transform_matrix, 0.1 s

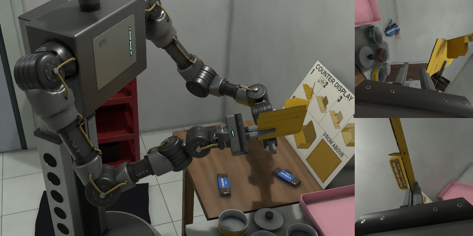R 632 22 343, 86 47 22, 50 -62 -60, 1. L 616 136 197, 46 -88 10, -25 -2 97, 30. Camera 910 -1063 1142, -38 72 -57, 88 47 1
right matrix: 0.144 0.498 0.855 0.632 -0.625 -0.624 0.469 0.022 0.767 -0.602 0.222 0.343; gripper: 0.001
left matrix: 0.854 -0.245 0.459 0.616 0.469 -0.022 -0.883 0.136 0.227 0.969 0.096 0.197; gripper: 0.030

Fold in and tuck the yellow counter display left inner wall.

right matrix: 0.097 0.509 0.856 0.633 -0.573 -0.674 0.466 0.022 0.814 -0.535 0.226 0.342; gripper: 0.000
left matrix: 0.854 -0.245 0.459 0.616 0.468 -0.021 -0.883 0.132 0.226 0.969 0.096 0.204
